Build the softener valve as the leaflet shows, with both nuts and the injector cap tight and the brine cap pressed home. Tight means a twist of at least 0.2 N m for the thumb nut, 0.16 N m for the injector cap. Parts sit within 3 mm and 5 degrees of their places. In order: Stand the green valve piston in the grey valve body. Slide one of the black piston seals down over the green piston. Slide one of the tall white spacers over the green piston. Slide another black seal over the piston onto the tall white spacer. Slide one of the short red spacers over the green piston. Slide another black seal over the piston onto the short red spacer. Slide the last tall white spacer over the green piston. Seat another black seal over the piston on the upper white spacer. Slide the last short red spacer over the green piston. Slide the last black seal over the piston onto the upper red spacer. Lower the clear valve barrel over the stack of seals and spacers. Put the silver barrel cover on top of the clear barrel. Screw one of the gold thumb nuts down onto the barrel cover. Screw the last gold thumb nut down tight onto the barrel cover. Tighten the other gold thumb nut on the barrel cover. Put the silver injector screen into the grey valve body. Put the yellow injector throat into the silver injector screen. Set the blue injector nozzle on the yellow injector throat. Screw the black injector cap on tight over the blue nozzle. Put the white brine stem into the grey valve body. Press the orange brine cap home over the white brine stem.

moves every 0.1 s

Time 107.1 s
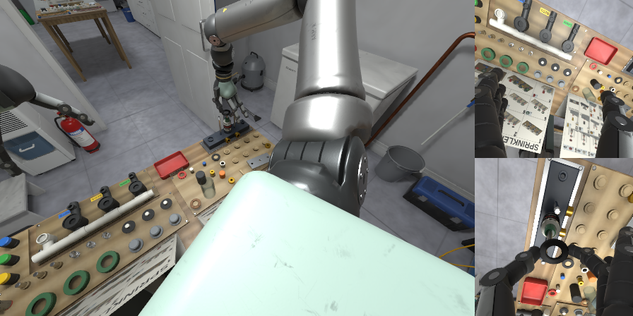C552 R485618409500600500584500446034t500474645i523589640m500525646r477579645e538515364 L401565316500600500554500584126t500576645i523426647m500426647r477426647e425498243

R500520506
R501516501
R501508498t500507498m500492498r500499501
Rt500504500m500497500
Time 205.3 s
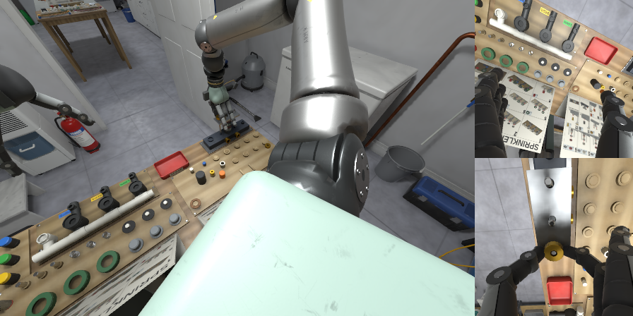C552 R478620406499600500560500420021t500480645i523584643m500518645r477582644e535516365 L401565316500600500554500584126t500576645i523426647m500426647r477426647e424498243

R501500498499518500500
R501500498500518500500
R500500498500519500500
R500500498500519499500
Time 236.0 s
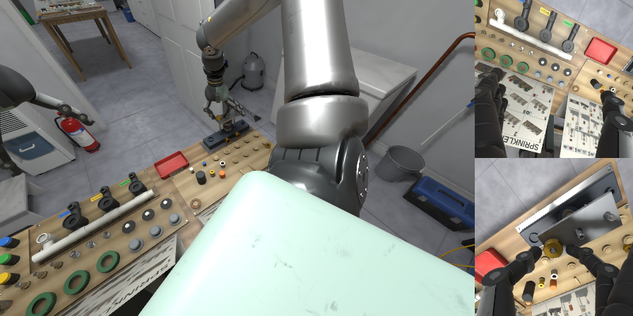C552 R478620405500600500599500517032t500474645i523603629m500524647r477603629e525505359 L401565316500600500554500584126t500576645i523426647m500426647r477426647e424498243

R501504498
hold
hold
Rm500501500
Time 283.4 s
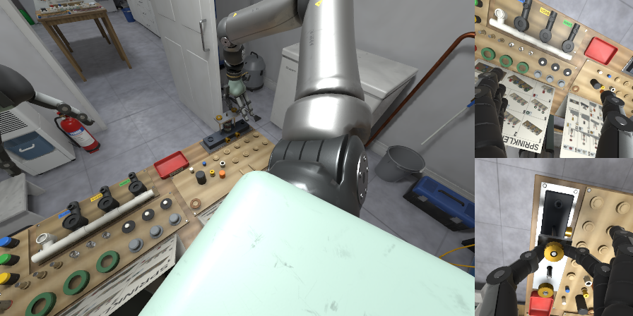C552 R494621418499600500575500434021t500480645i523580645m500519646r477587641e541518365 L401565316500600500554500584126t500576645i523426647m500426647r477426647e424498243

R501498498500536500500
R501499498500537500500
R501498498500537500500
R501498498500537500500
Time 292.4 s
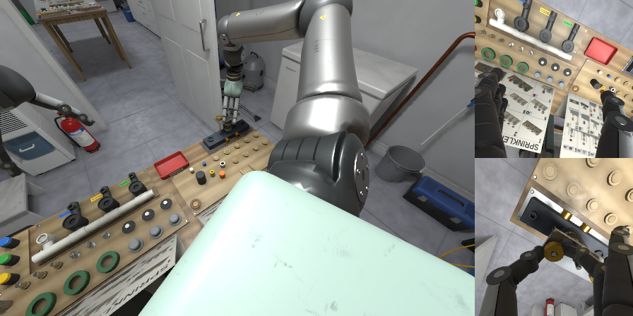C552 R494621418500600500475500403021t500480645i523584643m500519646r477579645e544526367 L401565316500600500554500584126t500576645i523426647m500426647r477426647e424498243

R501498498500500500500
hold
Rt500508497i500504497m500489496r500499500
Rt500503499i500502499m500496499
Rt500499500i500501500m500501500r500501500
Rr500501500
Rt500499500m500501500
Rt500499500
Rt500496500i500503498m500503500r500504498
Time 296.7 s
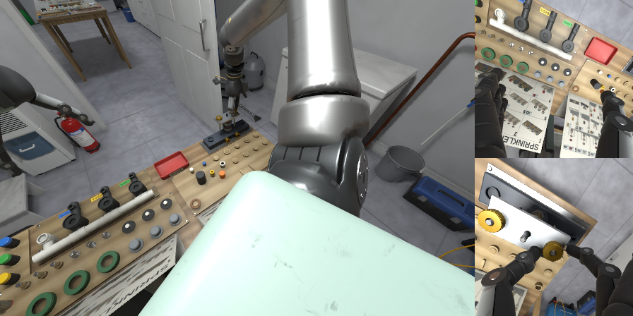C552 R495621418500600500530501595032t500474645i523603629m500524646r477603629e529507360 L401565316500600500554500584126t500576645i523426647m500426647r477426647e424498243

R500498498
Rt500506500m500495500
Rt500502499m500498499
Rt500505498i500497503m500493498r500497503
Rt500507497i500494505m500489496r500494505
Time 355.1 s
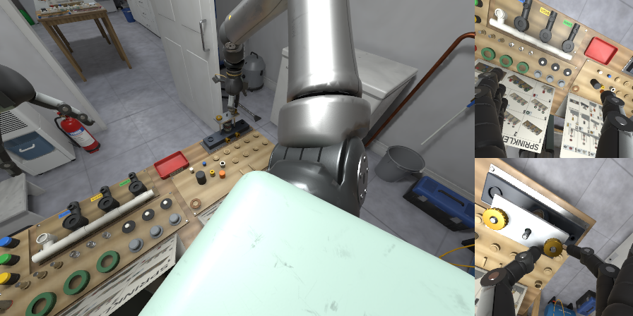C552 R494620419499600500530500596034t500473645i523603629m500525646r477603629e529506359 L401565316500600500554500584126t500576645i523426647m500426647r477426647e424498243

R500502499
hold
hold
R501499498
hold
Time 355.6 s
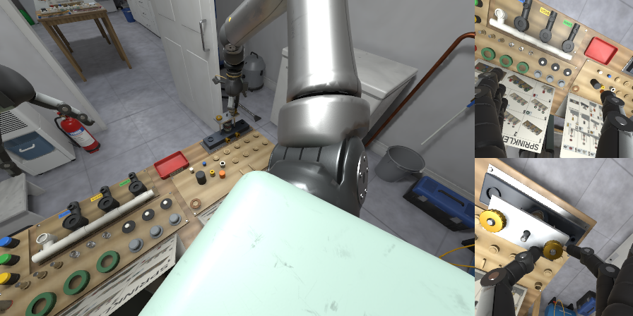C552 R494621419499600500530500595034t500473645i523603629m500525646r477603629e529506360 L401565316500600500554500584126t500576645i523426647m500426647r477426647e424498243

Rt500503500m500497500
Rt500504500m500495500
R501499498t500504500
Rt500504500m500495500
Rt500504500m500496500
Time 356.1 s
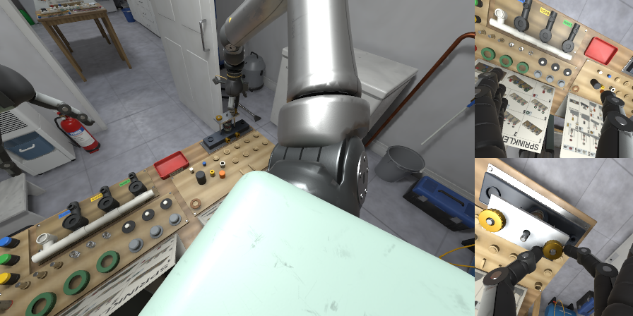C552 R495621419499600500530500595025t500477645i523603629m500520646r477603629e529506360 L401565316500600500554500584126t500576645i523426647m500426647r477426647e424498243

Rt500501500
Rt500506498i500498502m500491497r500497503
R500499498t500511496i500495504m500483493r500494505
Rt500514495i500492506m500480491
Rt500514495i500493506m500480492r500494505
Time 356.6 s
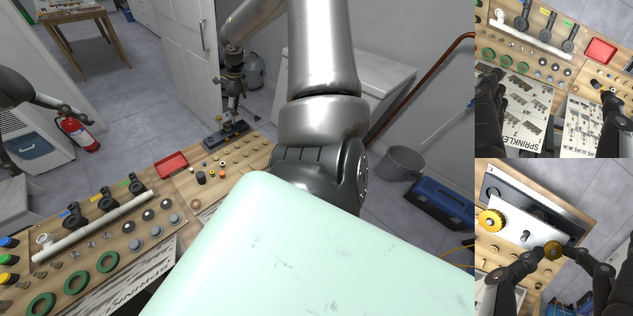C552 R494621418499600500530500595021t500479644i523598633m500518646r477598633e529506360 L401565316500600500554500584126t500576645i523426647m500426647r477426647e424498243

Rt500514495i500494505m500479492r500494505
Ri500493505r500493505
Rr500493505
Rm500480492r500494504
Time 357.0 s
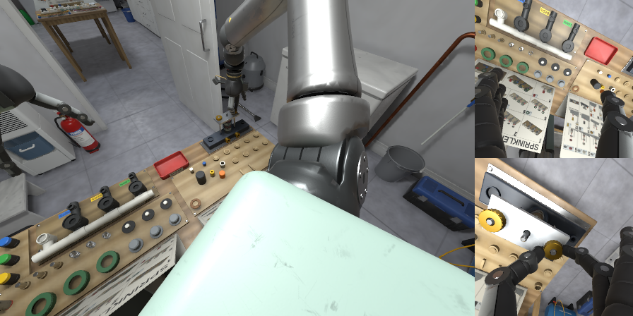C552 R494621418499600500530500595021t500479644i523590639m500518646r477591638e529506360 L401565316500600500554500584126t500576645i523426647m500426647r477426647e424498243

R501498498500502500500t500513496i500495503m500481492r500494504
R501498498500505500500t500512496i500494503r500495503
R500498498500510500500m500482493
R501498498500515500500i500496502
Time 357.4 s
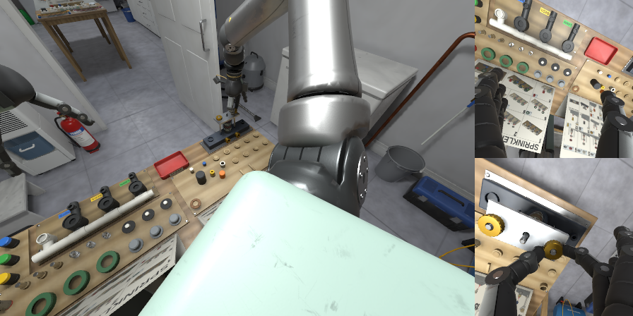C552 R495621418500600500540500591021t500479644i523583643m500518646r477585642e530506360 L401565316500600500554500584126t500576645i523426647m500426647r477426647e424498243

R501498498500517500500t500511496i500495502m500483493r500498501
R501498498500518500500i500495502r500498501e504508505
R501498498500517500500
R501498498500513500500r500498501
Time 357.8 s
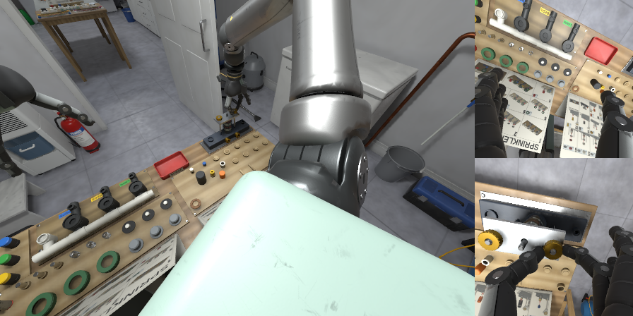C552 R495621418499600500560501580021t500479644i523579644m500518646r477583643e533509361 L401565316500600500554500584126t500576645i523426647m500426647r477426647e424498243

R501498498500508500500
Ri500499501r500498501
hold
hold
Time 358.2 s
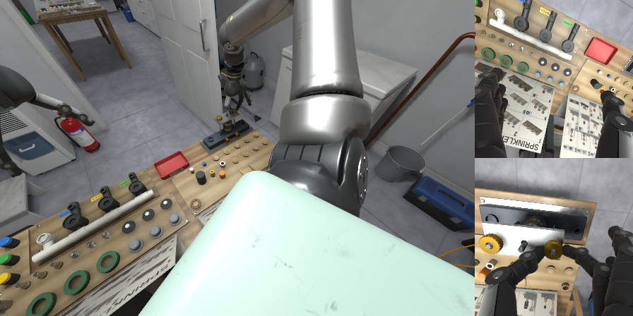C552 R495621418499600500566501575021t500479644i523578645m500518646r477581644e533509361 L401565316500600500554500584126t500576645i523426647m500426647r477426647e424498243

R500498498500504500500
R500498498500509500500
R501498498500514500500
R501498498500517500500
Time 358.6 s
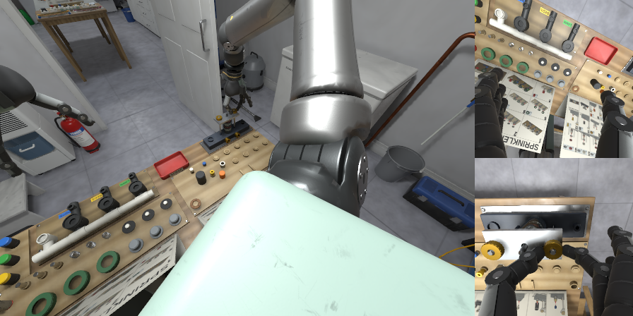C552 R495621418500600499577501564021t500479644i523578645m500518646r477581644e534510361 L401565316500600500554500584126t500576645i523426647m500426647r477426647e424498243

R500498498500519500500
R501498498500519500500
R501498499500515500500
R500498499500511500500
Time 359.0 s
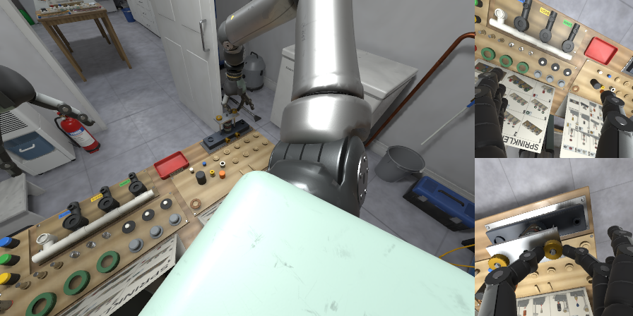C552 R495621418500600499590501543021t500479644i523578645m500518646r477581644e536512362 L401565316500600500554500584126t500576645i523426647m500426647r477426647e424498243

hold
R501498498501501500500
hold
hold
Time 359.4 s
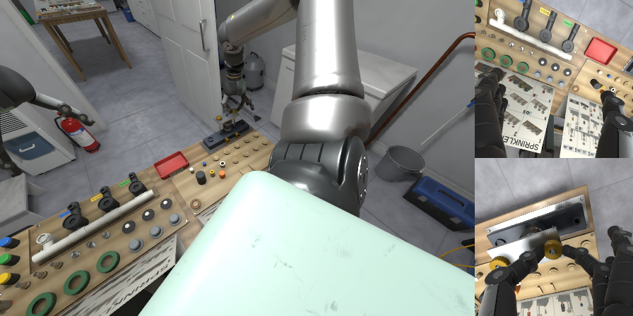C552 R495621418500600500592500540021t500479644i523578645m500518646r477581644e536512362 L401565316500600500554500584126t500576645i523426647m500426647r477426647e424498243

R500498499500504500500
R501498499500509500500
R501498498500514500500
R501498498500518500500
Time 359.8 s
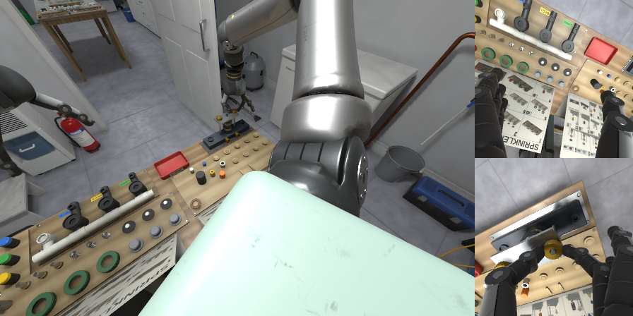C552 R495621418500600500597500525021t500479644i523578645m500518646r477581644e537513363 L401565316500600500554500584126t500576645i523426647m500426647r477426647e424498243

R501499499500519500500
R501498499500518500500
R500498498500515500500
R500499499500511500500
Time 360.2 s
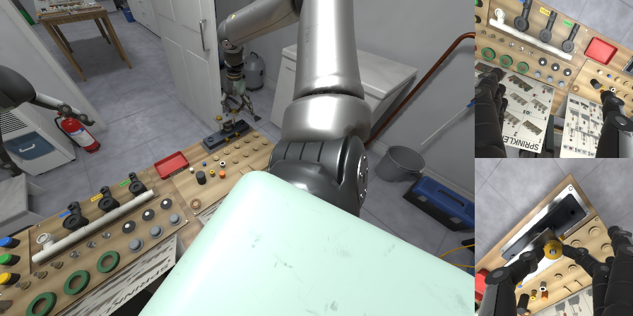C552 R495621418500600500600500500021t500479644i523578645m500517646r477581644e538514363 L401565316500600500554500584126t500576645i523426647m500426647r477426647e424498243

Rt500513496m500482493r500499500
hold
Rr500499500
Rt500512496r500498501
R501498499500501500500
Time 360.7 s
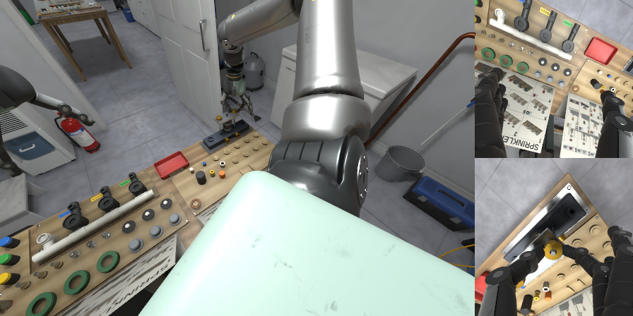C552 R494621418500600500600500498021t500479645i523578645m500518646r477580644e538515364 L401565316500600500554500584126t500576645i523426647m500426647r477426647e424498243

R501498499500505500500t500511496m500483494r500498501
R501499498500509500500
R501498498500513500500m500484494
R501498498500517500500e502508503
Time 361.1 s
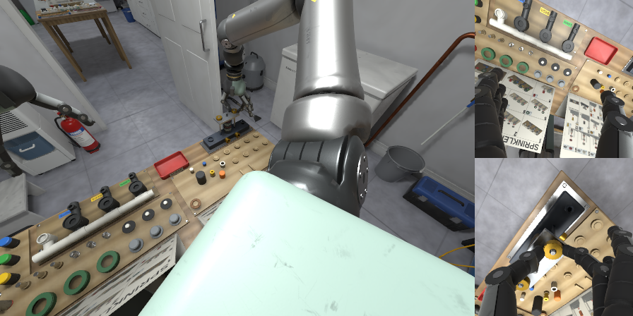C552 R495621418500600499598500482021t500479645i523578645m500518646r477578645e539515364 L401565316500600500554500584126t500576645i523426647m500426647r477426647e424498243

R501499499501519500500t500510496m500485494
R501498499500518500500
R501498498500515500500
R501498499500511500500
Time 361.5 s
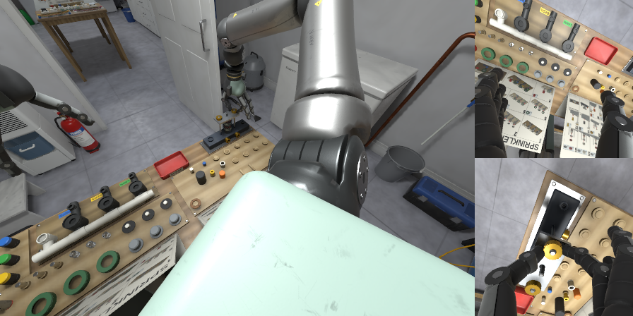C552 R495621418500600500592500460021t500479644i523578645m500517646r477578645e541518365 L401565316500600500554500584126t500576645i523426647m500426647r477426647e424498243

R501498499500506500500t500512496m500484494
hold
Rm500483493
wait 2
R501498499500504500500
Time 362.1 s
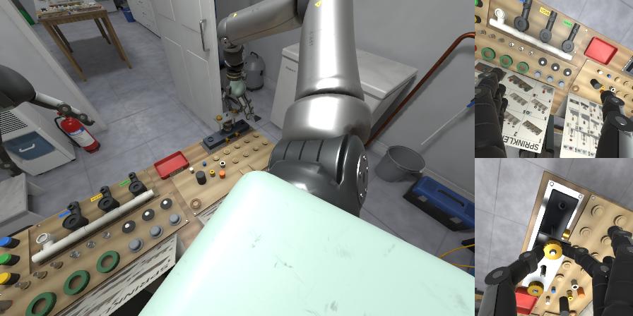C552 R495621418500600499589500455021t500479644i523578645m500517646r477578645e541518365 L401565316500600500554500584126t500576645i523426647m500426647r477426647e424498243

R501498499500509500500
R501498499500514500500
R501498498501517500500
R501498498501518500500
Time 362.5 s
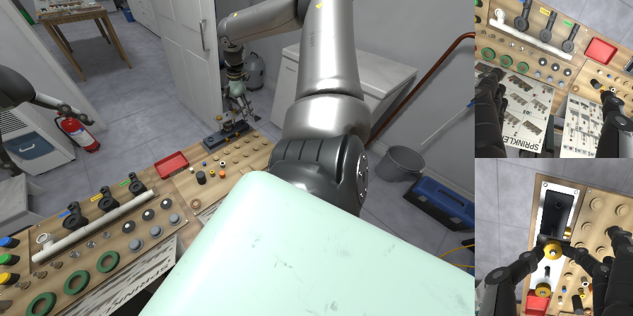C552 R495621418500600500579500439021t500479644i523578645m500517646r477578645e542519365 L401565316500600500554500584126t500576645i523426647m500426647r477426647e424498243

R501498498500518500500
R501499498500515500500
R501499498500511500500
R501498498500506500500
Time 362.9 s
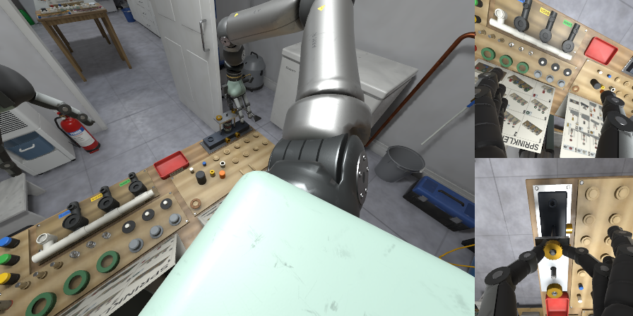C552 R494621418500600500564500423021t500479644i523578645m500517646r477578645e542521365 L401565316500600500554500584126t500576645i523426647m500426647r477426647e424498243

hold
hold
R501498499500504500500
R501498499500509500500
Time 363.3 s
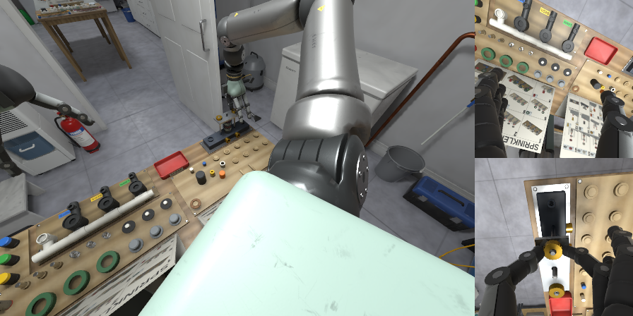C552 R494621418500600500562500422021t500479644i523578645m500517646r477578645e542521365 L401565316500600500554500584126t500576645i523426647m500426647r477426647e424498243

R501498498500514500500
R501498498500518500500
R502499498500519500500
R502499498500518500500
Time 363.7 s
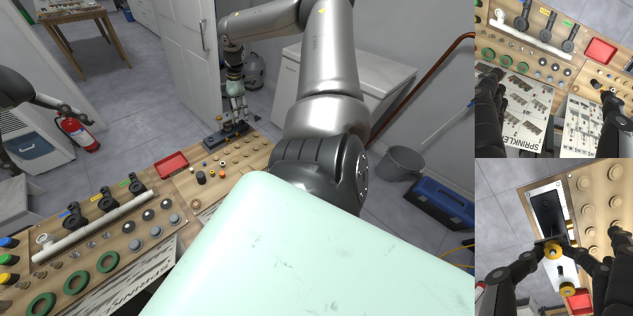C552 R494621418499600500540500408021t500479644i523578645m500517646r477578645e543522366 L401565316500600500554500584126t500576645i523426647m500426647r477426647e424498243

R502498498500515500500
R501499498500511500500
R501499498500506500500
R502498498
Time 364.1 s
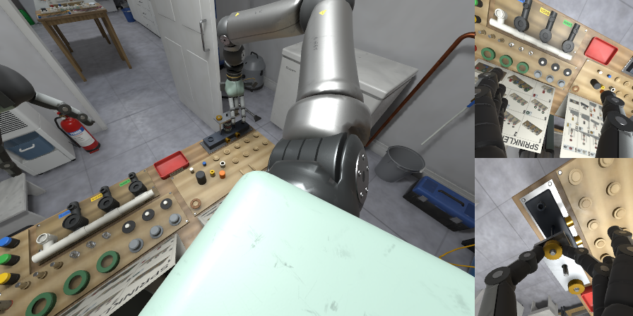C552 R494621418499600500524500403021t500479644i523578645m500517646r477578645e543523366 L401565316500600500554500584126t500576645i523426647m500426647r477426647e424498243

hold
hold
R502499498500505499500
R502499499500510500500
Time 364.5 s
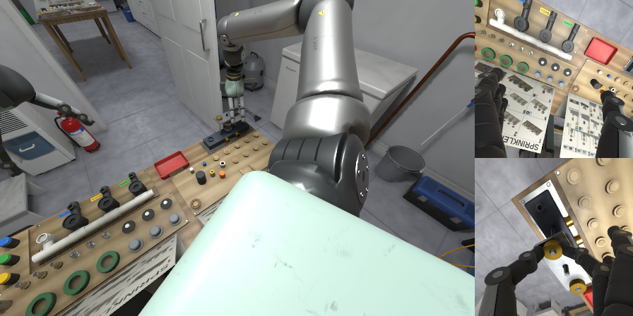C552 R494621418500600499519500402021t500479645i523578645m500518646r477578645e543523366 L401565316500600500554500584126t500576645i523426647m500426647r477426647e424498243

R502498499500514500500
R502498499500517500500
R501499498500519500500
R500498498500519500500
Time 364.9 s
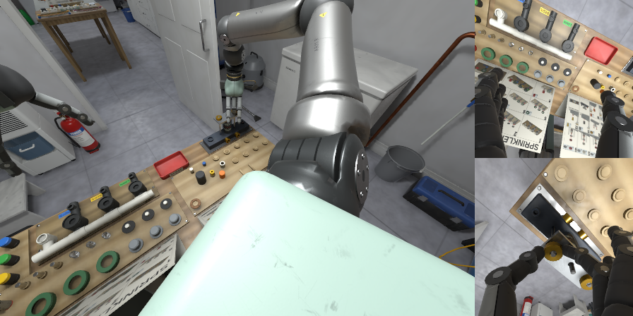C552 R495621418500600499494499400021t500479644i523578645m500517646r477578645e544524366 L401565316500600500554500584126t500576645i523426647m500426647r477426647e424498243

R500498498500515500500
R499498498500511500500
hold
R500498498501502500500
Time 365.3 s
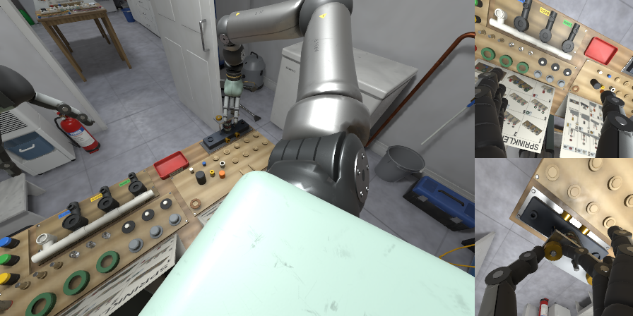C552 R494621418500600499481499402021t500479644i523578645m500517646r477578645e544525366 L401565316500600500554500584126t500576645i523426647m500426647r477426647e424498243

Rm500484494
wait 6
Rt500509497m500487496
Rt500503499m500495499
Rt500499500m500501500
hold
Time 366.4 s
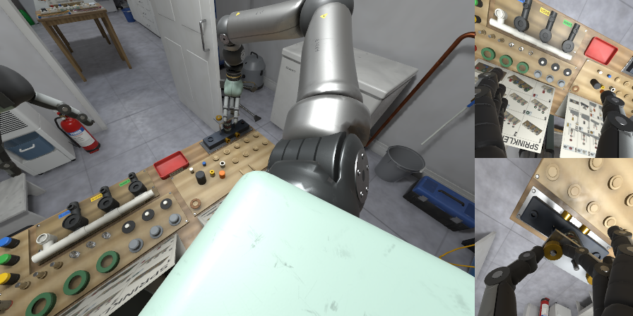C552 R494621418500600500480500402023t500478645i523578645m500519647r477578645e544525366 L401565316500600500554500584126t500576645i523426647m500426647r477426647e424498243

Rt500499500
Rm500501500
Rt500498500m500502500
Rt500496500m500504500
Rt500496500
Rt500498500i500507496m500503500r500507496
Ri500514492m500502500r500514492
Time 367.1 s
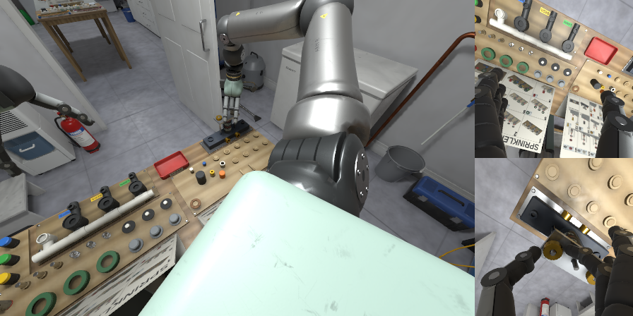C552 R494621418500600500480500402032t500473645i523578645m500523646r477579645e544525366 L401565316500600500554500584126t500576645i523426647m500426647r477426647e424498243

R501494499i500516491m500502500r500519488
R501490499500499500500i500516490r500516490
R500491499500490500500i500512491r500512491e493491498
R501495498500480500500i500508493r500507494
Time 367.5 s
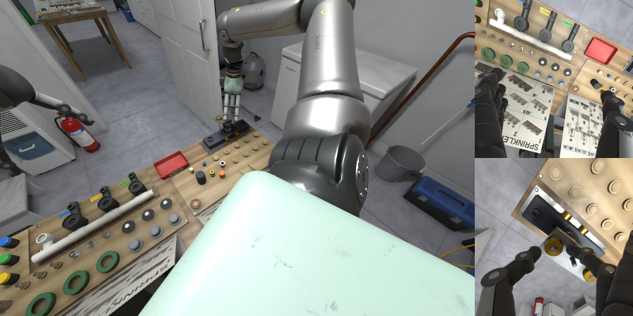C552 R494618418500600500491500400033t500473645i523598633m500525646r477600632e544523366 L401565316500600500554500584126t500576645i523426647m500426647r477426647e424498243

R501497498500467500500i500504496
R501499499500456500500i500502498r500502498
R500499499500451500500r500502498
R500498498500450500500i500502498
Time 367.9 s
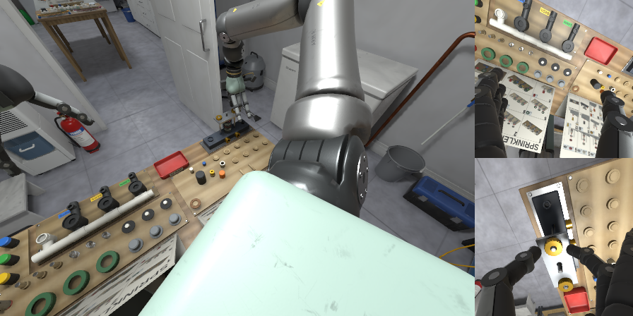C552 R494618418500600499553499415033t500473645i523597634m500525646r477597634e541518365 L401565316500600500554500584126t500576645i523426647m500426647r477426647e424498243

R500498498501450500500
R500499498501450501500r500502498
R500499499500450501500
R501498499500450500500r500503497
